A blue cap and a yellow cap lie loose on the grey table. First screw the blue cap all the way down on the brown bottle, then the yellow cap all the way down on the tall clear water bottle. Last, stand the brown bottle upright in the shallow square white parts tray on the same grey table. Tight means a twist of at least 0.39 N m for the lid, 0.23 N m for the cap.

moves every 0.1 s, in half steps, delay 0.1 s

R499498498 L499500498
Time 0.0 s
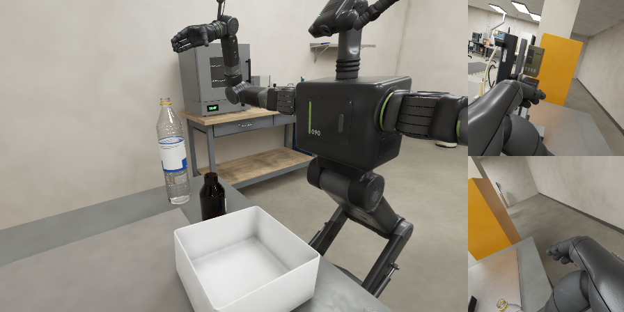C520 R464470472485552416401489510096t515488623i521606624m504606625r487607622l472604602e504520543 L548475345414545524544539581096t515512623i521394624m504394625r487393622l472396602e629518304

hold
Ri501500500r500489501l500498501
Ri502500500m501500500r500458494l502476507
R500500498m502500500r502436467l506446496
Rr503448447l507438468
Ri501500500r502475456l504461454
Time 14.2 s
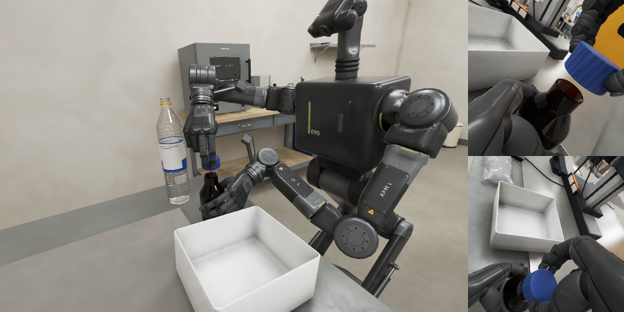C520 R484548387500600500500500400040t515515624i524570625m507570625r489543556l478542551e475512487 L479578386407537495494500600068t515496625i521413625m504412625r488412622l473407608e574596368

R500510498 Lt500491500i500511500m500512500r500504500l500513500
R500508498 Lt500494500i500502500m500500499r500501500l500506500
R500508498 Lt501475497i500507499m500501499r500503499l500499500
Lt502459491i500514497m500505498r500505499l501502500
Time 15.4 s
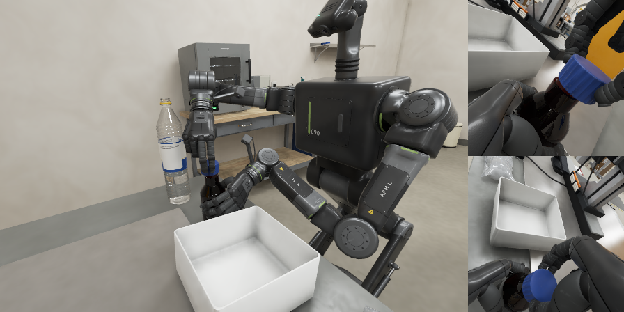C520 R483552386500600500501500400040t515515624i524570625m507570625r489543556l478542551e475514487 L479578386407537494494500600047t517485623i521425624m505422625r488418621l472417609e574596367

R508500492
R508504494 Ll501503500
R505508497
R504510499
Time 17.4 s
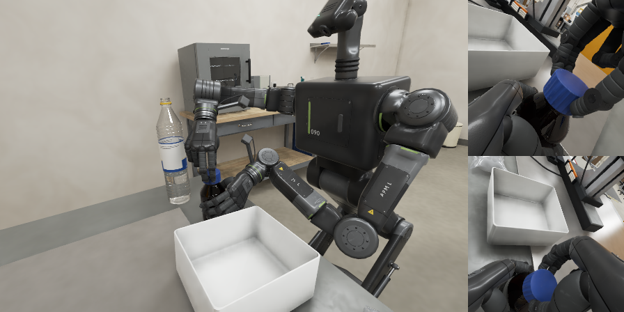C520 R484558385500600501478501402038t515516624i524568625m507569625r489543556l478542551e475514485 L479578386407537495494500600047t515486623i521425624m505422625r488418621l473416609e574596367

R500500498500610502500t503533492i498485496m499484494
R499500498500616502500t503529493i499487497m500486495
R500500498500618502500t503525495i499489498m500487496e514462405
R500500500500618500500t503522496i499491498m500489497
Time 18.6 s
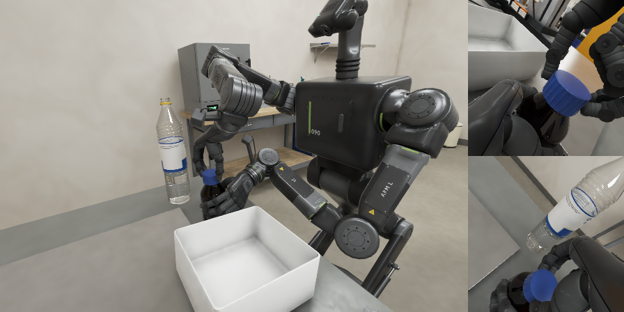C520 R483558386500600500433500574039t514516625i523569625m507570625r489543556l478542551e492490442 L479578386407537495494500600047t515486623i521425624m504422625r488418621l472416609e574595367

R506500501500618500500t505524495
R506502499500618500500t505523495i499490497m499488496
R506502499498618500500t504522496
R504502499498618500500
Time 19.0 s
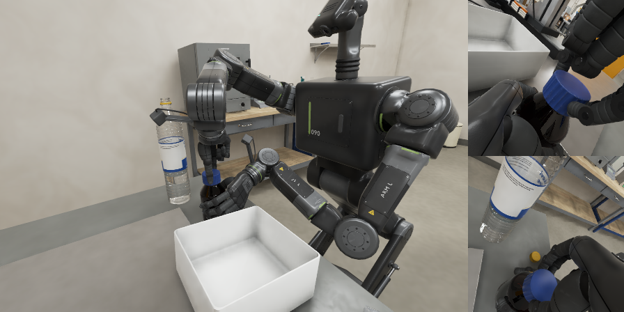C520 R484558387500600500505500600039t515516625i524569625m507570625r489543556l478542551e494495435 L479578386407537495494500600047t515486623i521425625m504422625r488418621l472416609e574596367

R504500499498608500500t502524495i498488497m499487496
R502500499498572500500t502526494e485506521
Rt502527494i498487497m500486495
R502500499498508500500 Lm500514495l502503500
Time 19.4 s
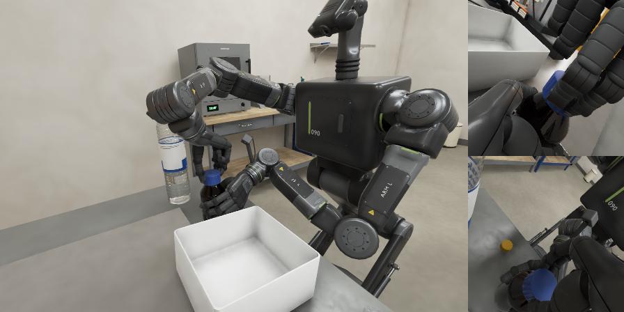C520 R484558387500600500568500573039t516516625i524569625m506570625r489543556l478542551e491499437 L479578386407537495494500600047t515486623i521425625m504422625r488418621l472416609e574596367

R502498500500500500500 L502498500
R502498500
hold
hold
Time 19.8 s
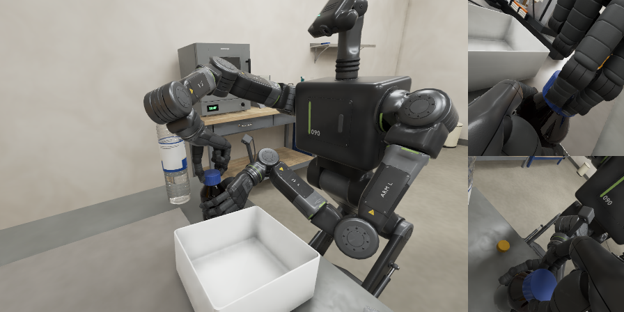C520 R484558387500600501568499573039t516516625i524569625m507570625r489543556l478542551e491499437 L479578386407537495494500600047t515486623i521425625m504422625r488418621l473416609e574596367

Ll501504501
Rt502524495i498488497m499487496
Rt501511499i499495499m500494499
Rt500499500i500501500m501500500
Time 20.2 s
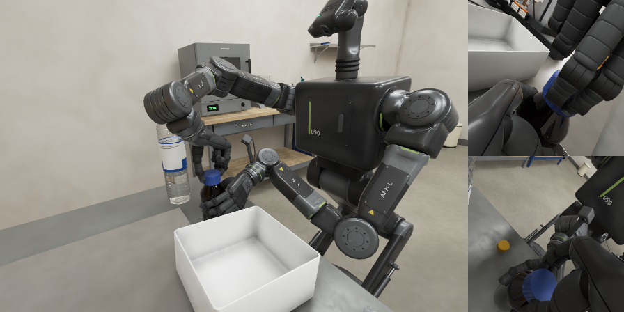C520 R484558387500600501568499573039t516516625i524569625m507570625r489543556l478542551e491499437 L479578386407537495494500600047t515486623i521425625m504422625r488418621l473416609e574596367

R502498500498500501500t500499500m500501500
R502498500498498501500t500499500i500502500m500502500
R500498500498470501500t500499500i500502500m500502500
R500498500500428500500t500497500i500504500m500504500
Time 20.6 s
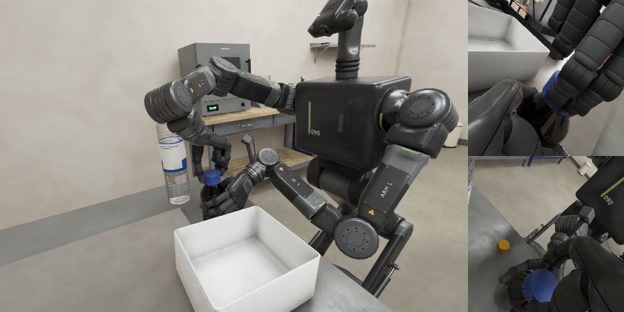C520 R484558387500600500567500574044t516513625i524572625m507572625r489543556l478542551e491499437 L479578386407537495494500600047t515486623i521425625m504422625r488418621l473416609e574596367

R502498499500394500500t500493500i500511500m500512500r500498504l501498503
R504498499500384500500t499494500i500511500r500499504l500499503
R502498500500382502500t499498500i500508500m499508500r500498507l500499504
R502498500500382502500m499502500
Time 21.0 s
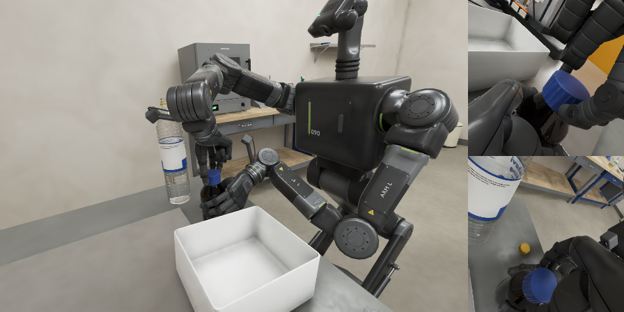C520 R484558386501600499507501600060t516508625i524582625m507583626r490541559l478541554e493495436 L479578386407537495494500600047t515486623i521425625m504422625r488418621l473416609e574596368

R500496500500384500500t500502500r500500504l502498504
R500496500502384500500r500500502l501498503e494462542
R500498500500384500500r500500502l501499503
R502498500500382500500
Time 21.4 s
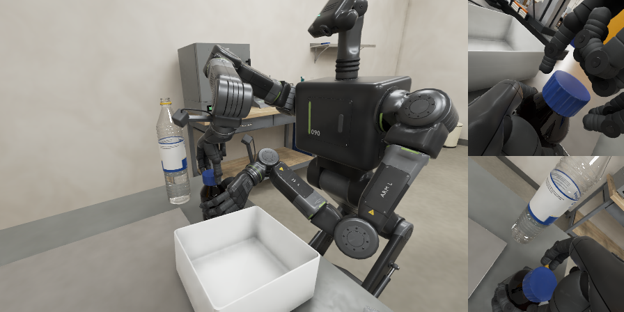C520 R484558386501600500434501575060t515509625i524584625m506584626r490541564l479539558e492488443 L479578386407537495494500600047t515486623i521425625m504422625r488418621l473416609e574596367

R502498500500386500500r500500501
R502498500500386500500l500500501
R502498500500384500500
R501498502500384500500
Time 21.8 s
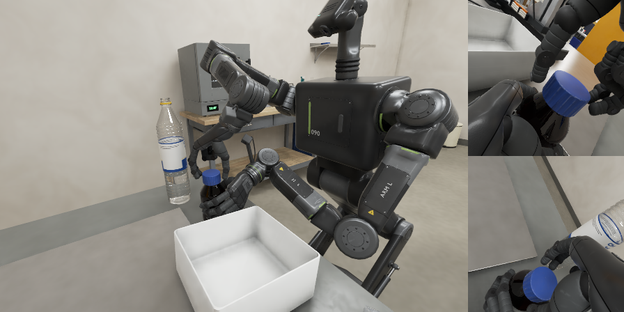C520 R484558386501600500401501517059t515510625i524584625m506584626r490540566l479539559e488486454 L479578386407537495494500600047t515486623i521425625m504422625r488418621l473416609e574596367

R501498502498384500500 Li499521496l501503500
R502498500498384500500
R500498500498388500500
R500498500498396500500
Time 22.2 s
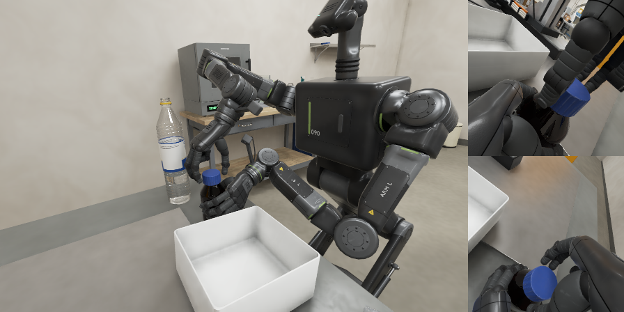C520 R484558386500600501424501435059t515510625i524584625m506584626r490540566l478539559e480493478 L479578386407537495494500600047t515486623i520425625m504422625r488418621l473416609e574596367

R500498500498402500500
R500498498500408500500
R500498498500414498500
R500498498499434498500
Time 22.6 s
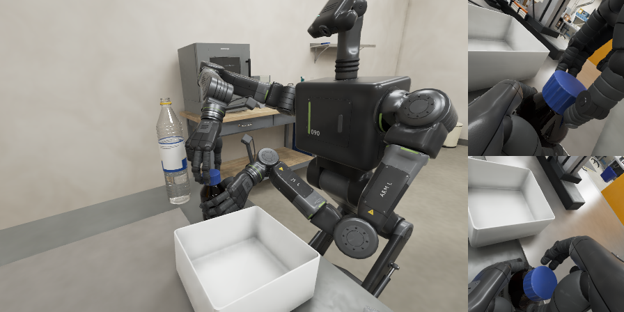C520 R484558386499600501472501404059t515510625i524584625m506584626r490540566l478539560e478499486 L479578386407537494494500600047t515486623i520425625m504422625r488418621l473416609e574596367

hold
R502498499498488500500
R502498499500498500500
hold
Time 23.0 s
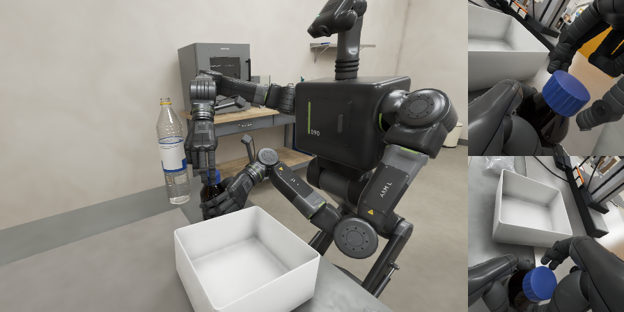C520 R484558386500600500501500400059t515510625i524584625m506584626r490540566l478539560e477505488 L479578386407537494494500600047t515486623i520425625m504422625r488418621l473416609e574596367

hold
R504498499t500502500i500497500m500496500
Rt500507500i500491500m500491500
R506498499t500510500i500488500m500488500
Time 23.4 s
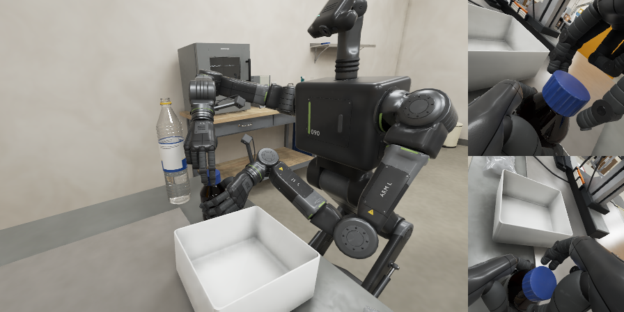C520 R483558386500600500501500400059t515510625i524583625m506583626r490540566l478539560e477505488 L479578386407537494494500600047t515486623i520425625m504422625r488418621l473416609e574596367

Rt500511500i500490500m500494500
Rt500505500m500494500
R504498501502506500500t500506498i499496499m500496498
R504498501502534500500t502523494i498488497m500488496r500500498l501500498
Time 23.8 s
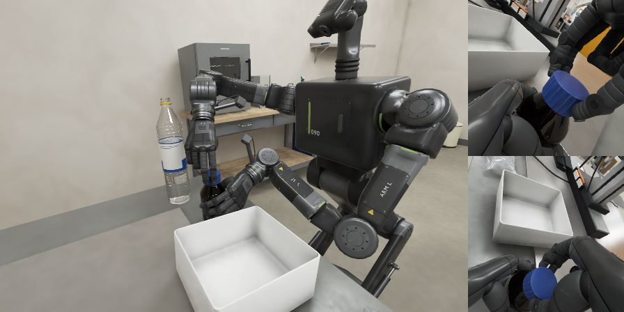C520 R484558386500600500501500400042t515517625i524574626m506574626r490540566l478539560e477505488 L479578386407537494494500600047t515486623i520425625m504422625r488418621l473416609e574596367

R504498501500564500500t504538487i498480495m500481493r500500497
R504498499500588500500t505542485i498478494m499479492l501501497e509466479 Lm501514495l501504501
R504498499500600500500t505542484i497476493m499477491r500500497l501501497e505476460
R504498499500606500500t506541485m499478492r500500497
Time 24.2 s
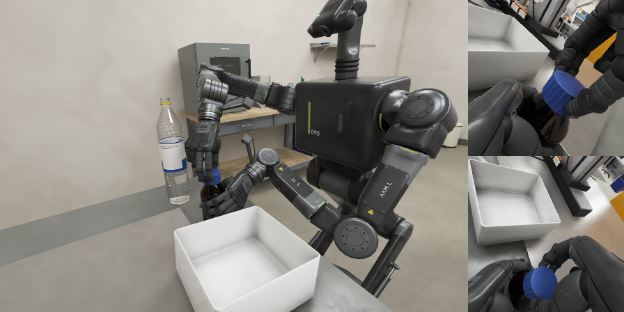C520 R484558386501600501459501409038t514520624i524573625m506573625r490540563l479539557e478499484 L479578386407537494494500600047t515486623i520425625m504422625r488418621l472416609e574596367

R502498499501612502500t506538487i497478494m500480493l500500498
R502498499501616502500t505533489i498481495m500482494r500501497l500500498 Lt502459489l501503500
R502498499502620500500t504528492i499484496m500485495l500500498e530464390
R502498499502620500500t503523494i499487497m499488496r500501497l500501498e538466388
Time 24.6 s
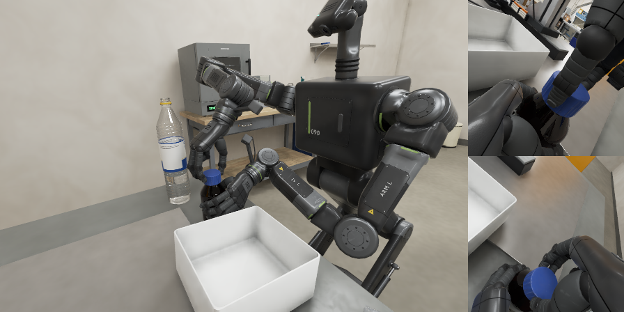C520 R484558386501600500413501451038t514519624i524573625m506572625r490541560l479540554e480494472 L479578386407537494494500600047t515486623i520425625m505422625r488418621l473416609e574595367

R504498499502618500500t503519496i499489498m500490497r500501497l500501498
R504498499502618500500t503517497i498490498m500491498
R504498501502618500500r500501498l500501499e533508411
R504498501502618500500t504519496r500501499l500501499e541496419
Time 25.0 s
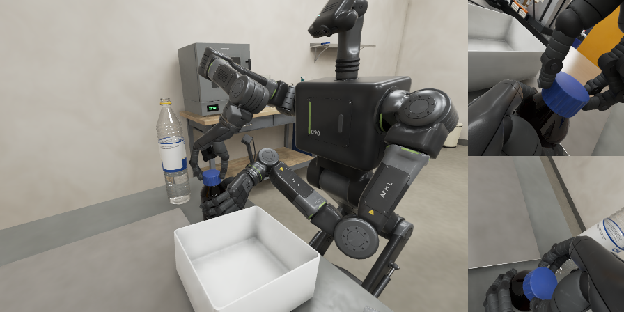C520 R484558386501600499407501536039t514518624i524572625m507572625r490542557l478541552e488491449 L479578386407537495494500600047t515486623i520425625m504422625r488418621l472416609e574596367

R504498501502620500500t504525494i498487497m499488496e544494426
R504498499500620500500t504530492i498485497m499486496
R504498499500618498500t504533490i498483496m499484495
R502498500500616498500
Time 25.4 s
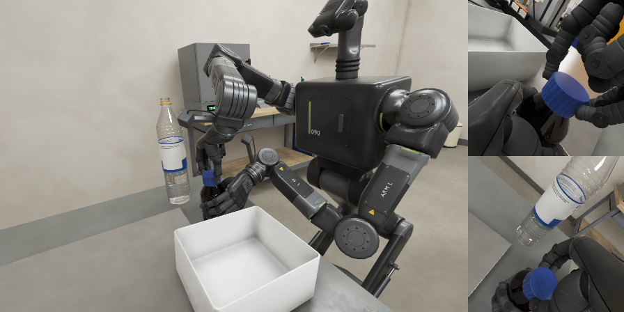C520 R484559386500600500461500592039t515519624i524573626m506572625r490543556l478542551e494493437 L479578386407537495494500600047t515486623i520425625m504422625r488418621l472416609e574595367

R501498502500616500500t504531491m500485495e498534483
R501498502500500500500t503529492i498484496m500486495
hold
hold
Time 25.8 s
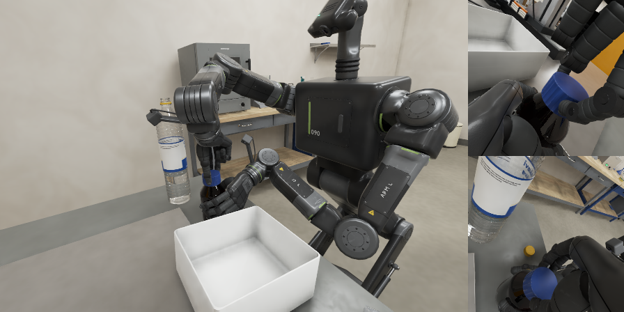C520 R484559386500600500507500600038t516519625i524572626m506572625r490543556l478542551e494496434 L479578386407537495494500600047t515486623i521425625m505422625r488418621l473416609e574596367

hold
hold
Rt501529492m500487496 L502498500
Rt502540486i498479494m500482494
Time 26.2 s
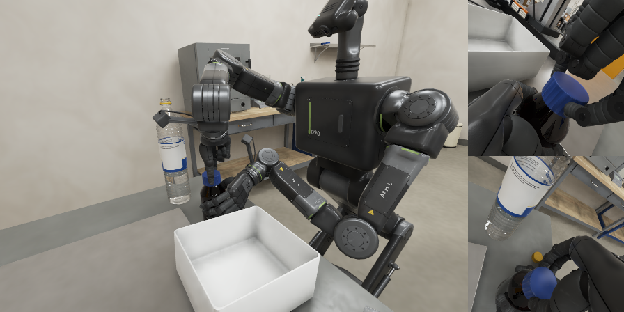C520 R484559386500600500489500599039t517519625i524573626m506571625r490543556l478542551e494495435 L479578386407537494494500600047t515486623i520425625m504422625r488418621l473416609e574596368

Rt502543484i498477493m500480493
Rt503545482i497475492m500478492
hold
R502498500500506500500
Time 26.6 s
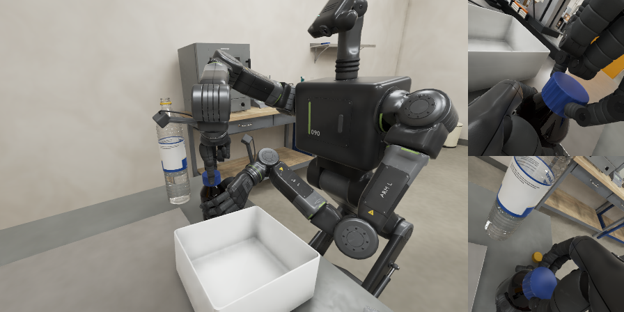C520 R484559386500600500488500599038t516519625i524572625m506571625r490543556l478542551e494495435 L479578386407537494494500600047t515486623i520425625m504422625r488418621l473416609e574596367

R502498500500516500500
R502498500498526500500
R502498500498530501500
R502498500500530500500
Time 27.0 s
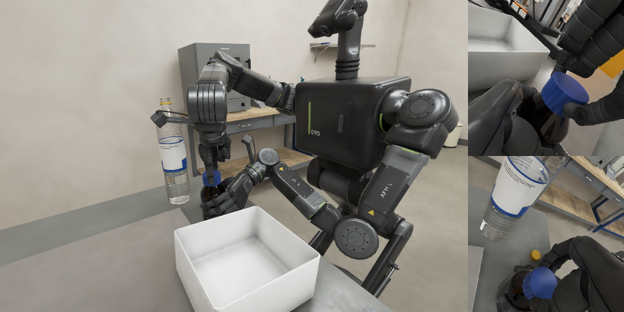C520 R484559386501600500500500600038t515519625i524572625m506571625r490543556l478542551e494496435 L479578386407537495494500600047t515486623i520425625m505422625r488418621l473416609e574596367

R502498500500528500500
R502498500500528500500e500504500
R502498500498530501500
R502498500498530500500
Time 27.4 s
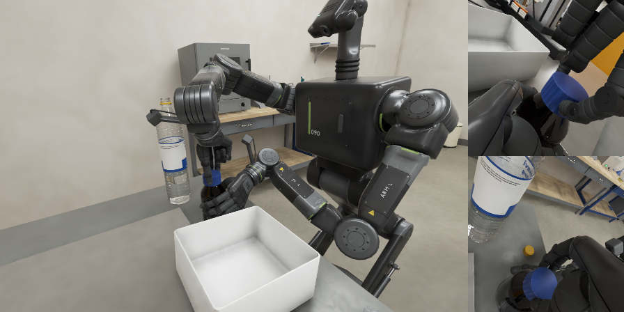C520 R484559386500600501519499598038t513519624i524572625m507572626r490543556l478542551e494498434 L479578386407537495494500600047t515486623i520425625m505422625r488418621l473416609e574595367

R502498500498530500500
R502498500500530500500
R502496500500530500500t511545482m498476490 Li500521496m500515495r500508499l501505501
R502496500500526500500
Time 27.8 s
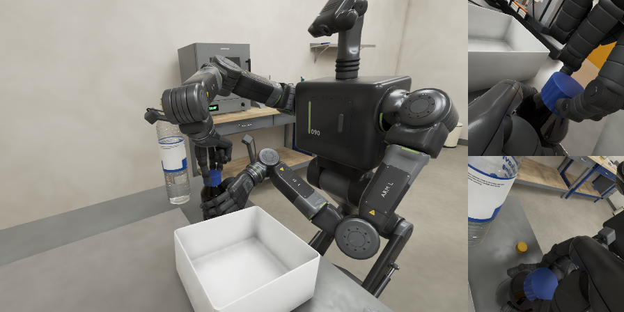C520 R484559386500600501538499593037t510519624i524571625m507572626r490543556l478542551e493499434 L479578386407537495495500600047t515486623i520425625m505422625r488418621l473416609e574596367

R502496500498518501500
R504498501498512501500t513545482e500494502
R504496499498512500500 Lt503460490l501503500
R502496499500512500500
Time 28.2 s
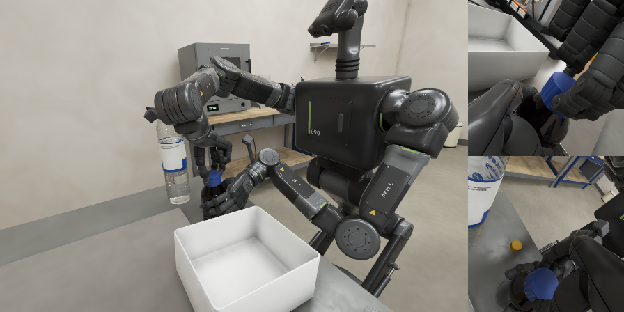C520 R484559386500600500547500588037t510519624i524571625m505572626r490543556l478542551e492499435 L479578386407537496495500600047t515486623i521425625m505422625r487418621l473416609e574595367

R502498500500512500500t514545481
R502498500498512501500 Ll501504501
R502496500498512500500
R502498500500498500500 L502498500500500500500
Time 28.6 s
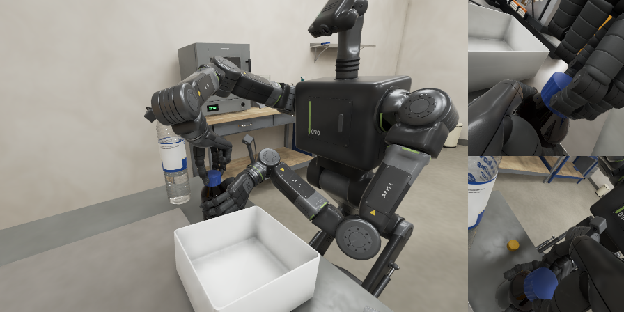C520 R484559386500600500553500585038t512519624i524571625m505572626r490543556l478542551e492499435 L479578386407536496495500600047t515486623i521425625m505422625r487418621l473416609e574595367

hold
hold
hold
hold
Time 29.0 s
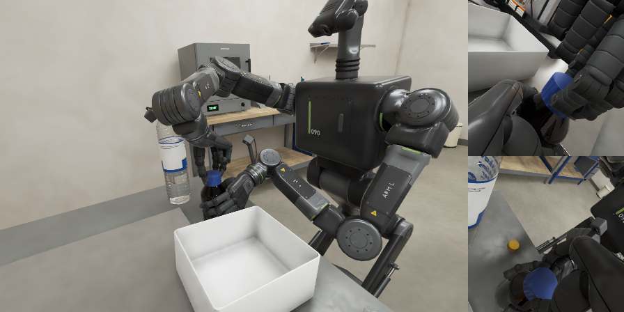C520 R484559386500600501551499586038t513519624i524572625m505571625r490543556l478542551e492499435 L479578386407536497497500600047t515486623i521425625m505422625r487418621l473416609e575596366

Rt509533490i498482495m500484494 Lt502471494i500514497m499510496r500505499l500502500
Rt503510499i499495499m500495499 Lt501491499i500504499m500503499r500502500l500501500
Rt500499500i500501500m500501500 Lt500501500i500499500m500499500r500499500l500499500
Rt500499500i500502500m500501500 Lt500501500i500499500m500499500r500499500l500499500
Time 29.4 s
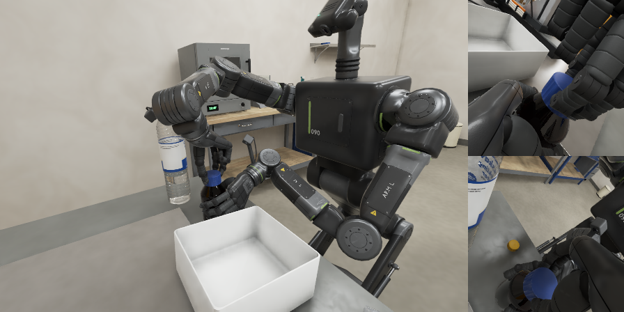C520 R484559386500600501551499586039t513518625i524572625m505572626r490543556l478542551e492499435 L479578386407536497496500600049t515487623i521425624m504422625r487418621l473415609e575596366

Rt501499500i500502500m500502500 Lt500501500i500498500m500498500r500498500l501500501
Rt501498500i500502500m500502500 Lt500501500i500498500m500498500r500497500l500498500
Rt502494500i499506500m500505500r500499502l500499501 Lt500505501i500492501m500494500r500494500l501497500
Rt502491499i499511500m500511499r500499504l500498504 Lt500511501i500485501m500488500r500489500l500492498
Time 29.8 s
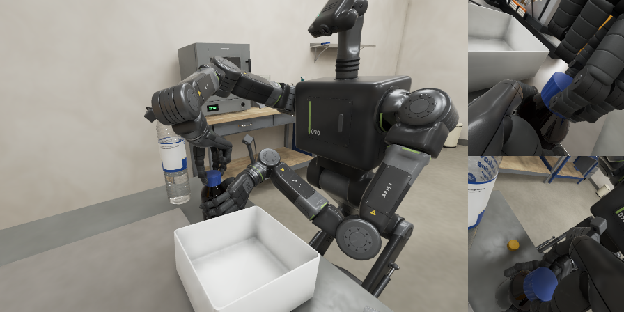C520 R484559386500600500551499586044t513516625i524575626m505575626r490543556l478542551e492499435 L479578386407537496496500600054t515489623i521422624m504419625r487415621l473414610e575596367

Rt501494500i500509500l501497504 Lt500516500i500482500m500485500r500485500l500489496
Rt501498500i500504500m501504500r500499506l501499505 Lt500516500i500483500m500483500r500484500l500489495
Rm501500500 Lt500513499i500489500m500485500r500491500l500492496
Ri500499500r500499505l500500503 Li500494500r500494500l499493496
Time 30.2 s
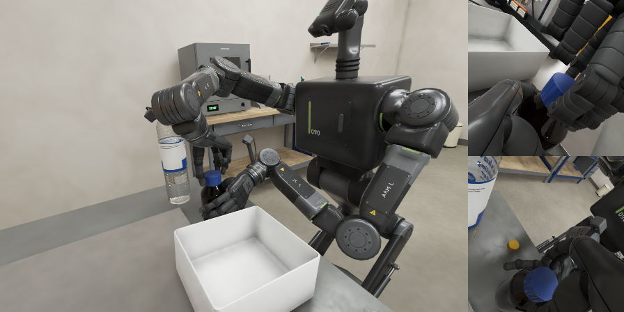C520 R484559386500600500552500586061t514509624i524584626m505585625r490541561l478539555e492499435 L479578386407537496495500600087t515505624i521402625m504404625r487399622l473404606e575596367

Rt500501500r500500502 Li500496499l498493497
Rr500500502l500500502
Rr500500501
hold
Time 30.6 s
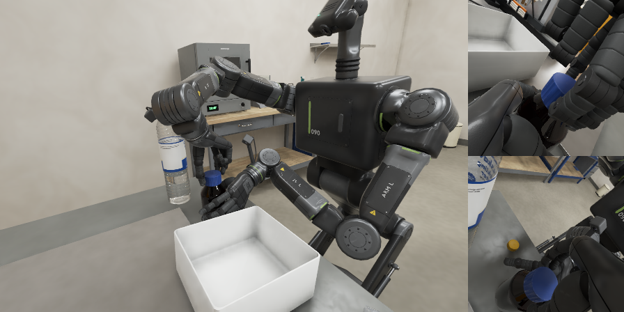C520 R484559386500600500552499586059t515510624i524584626m506584625r490541565l478539559e492499435 L479578386407537496495500600096t515512623i521395624m504394625r487393621l472396602e575596367

R501498502500490500500l501500501
R501498502500456500500
R502498500500418500500
R504496499500394500500
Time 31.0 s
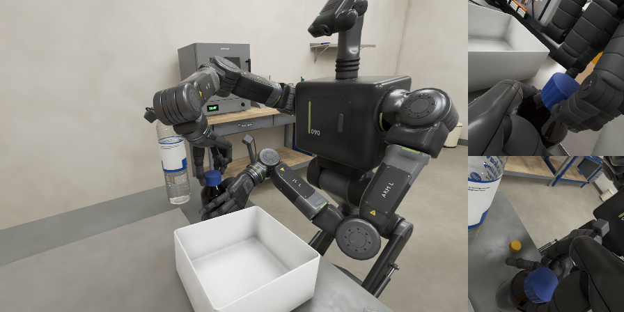C520 R484559386501600500543500590059t515510624i524584626m506584625r490540566l479539560e493499435 L479578386407537496495500600096t515512623i521395624m504394625r487393621l472396602e575596367

R504496501500388502500e499478512
R502498500500388502500
R501498502500388500500
R501498502500390500500
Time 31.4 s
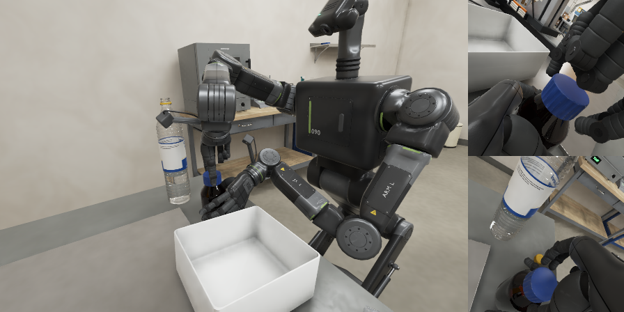C520 R484559386500600500472500596059t515510624i524584626m506584625r490540566l479539560e493494437 L479578386407536496495500600096t515512623i521395624m504394625r487393621l472396602e575595367

R502496500500390500500 L506496501
R502498500500388500500 L526488502
R502498500500388500500 L547476503500502500500
R503498503500390500500 L559458501500512502500
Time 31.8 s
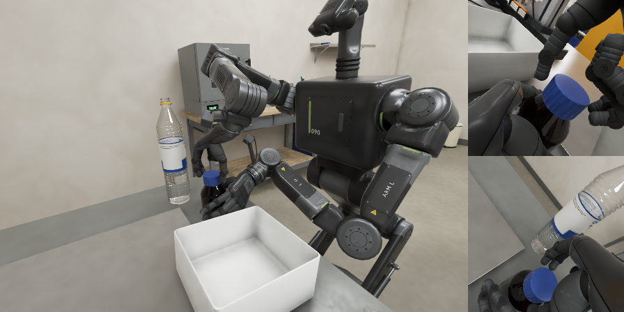C520 R484559386500600500414500552059t515510624i524584626m506584625r490540566l479539560e490489446 L481578386407537496495500600096t515512623i521395624m504394625r487393621l472396602e575596367

R504490501500400502500 L554442498500522502500e520502459
R502464500500434502500 L536436494501530502500e512492447
R501438506500470500500 L512436493501534502500e503484443
R502416525500486500500 L496438491501538504500e499476442
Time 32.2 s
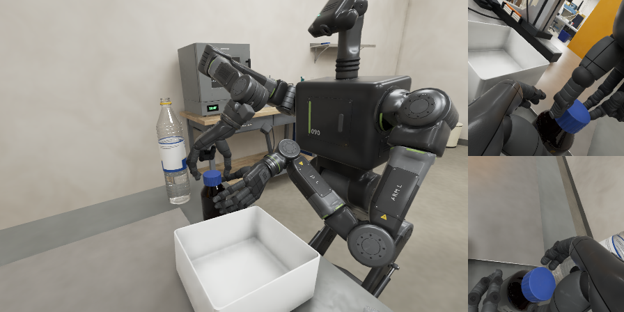C520 R484555387499600500401499488059t515510624i524584626m506584625r490540566l479539560e486486463 L490567386407536510510499599096t515512623i521395624m504394625r487393622l472396602e579595358

R505416548500484498500 L488442491501538504500e499474440
R507424576500474500500 L486442489501538504500
R510446591500468500500 L482444488501538504500
R514482591500462500500e498512625 L479448483501540504500
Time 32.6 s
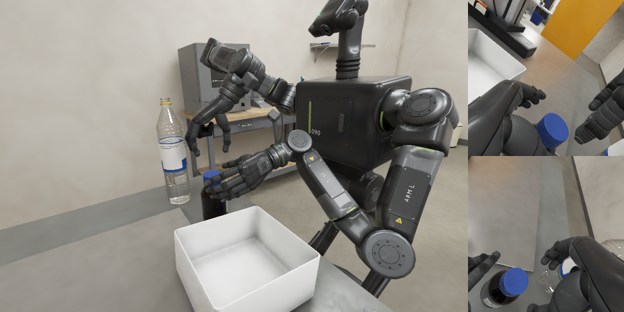C520 R485540396499600500403499475059t515510624i524584626m506584625r490540566l479539560e486482481 L488556385412533533535499594096t515512623i521395624m504394625r487393622l472396602e579590346

R518520580500460498500 L478450479501540504500
R520558564500460498500 L478452472501538504500
R521584550500462498500 L476454470501536502500
R520600537500464498500 L476460472501534502500
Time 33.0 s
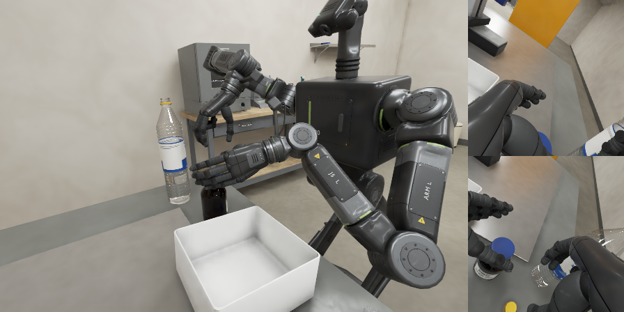C520 R488546411500600500413499450059t515510624i524584626m506584625r490540566l479539560e484490500 L484547382423531555558500581096t515512623i521395624m504394625r487393622l472396602e581581334

R514604528500464500500e486566544 L479466475501530502500e508452446
R505608522500464500500e489568539 L485474478501524502500
R496606516500466500500e491570531 L490478481501516502500
R489598510500470500500e493564523 L494488490
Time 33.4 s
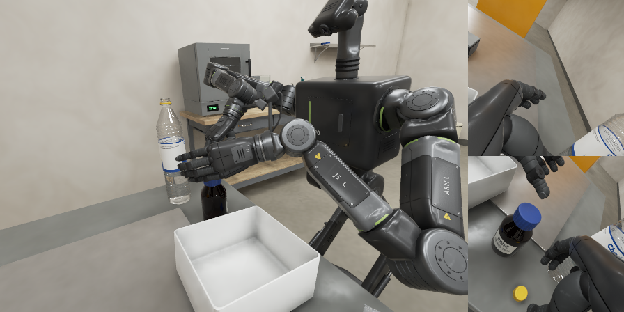C520 R490566416500600500428500431059t515510624i524584626m506584625r490540566l479539560e482503508 L480540378434529569572500569096t515512623i521395624m504394625r487393622l472396602e582573325

R485586505500472500500e495552519 L499494498500504500500
R484566500500478500500
R486546497500484500500
R492522498
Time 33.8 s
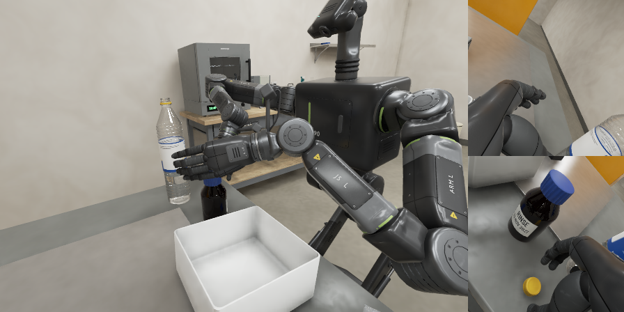C520 R487582417500600500441501420059t515510624i524584626m506584625r490540566l479539560e481512510 L479540377436529571574500567096t515512623i521395624m504394625r487393622l472396602e581573324

hold
hold
hold
hold
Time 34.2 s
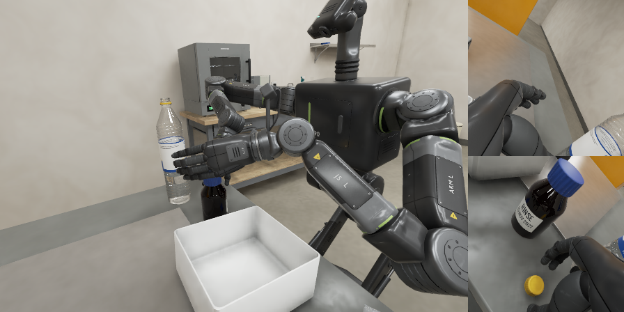C520 R486584417500600500442500418059t515510624i524584626m506584625r490540566l479539560e481512511 L479539377436529571574500567096t515512623i521395624m504394625r487393622l472396602e581573324

hold
hold
hold
hold
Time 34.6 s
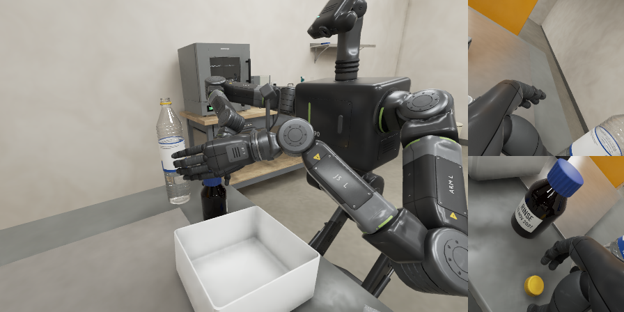C520 R486584417500600500442500418059t515510624i524584626m506584625r490540566l479539560e481512511 L479539377436529571574500567096t515512623i521395624m504394625r487393622l472396602e581573324

R502498500500498500500t500503500i500497500m500497500
R502500500t500505500i500495500m500495500
R502502500498496501500m500495500
R502506499t500504500i500495500m500495500
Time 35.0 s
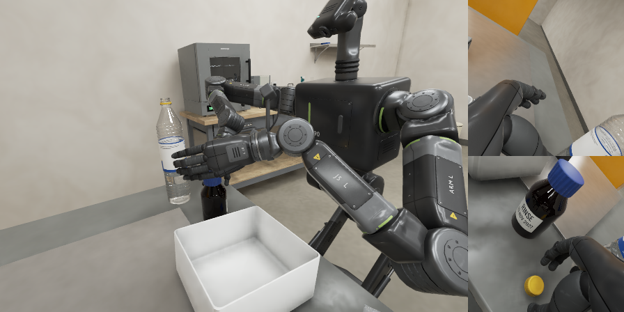C520 R486584417500600500443500418054t515512625i524581626m506581625r490540566l479539560e481512511 L479539377436529571574500567096t515512623i521395624m504394625r487393622l472396602e581573324

R504508501t500504500
R504510501t500506499i500497499m500497499l500500499
R502512500t501519497i499490499m500491498r500500498l500500498
R502512499t500503500i500498500m500498500r499500500l500499500
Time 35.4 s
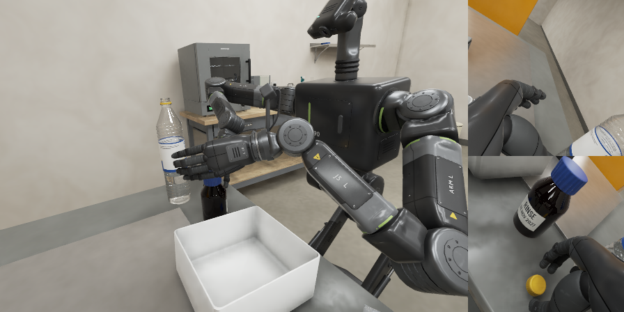C520 R486587417500600499444499417042t515519624i523576625m506576625r490540566l479539559e481514511 L479539377436529571574500567096t515512623i521395624m504394625r487393622l472396602e581573324

R502510499t500496501i500502501m500502501r500500501l500500501
R502510499l500500501
R502510500
R502512500
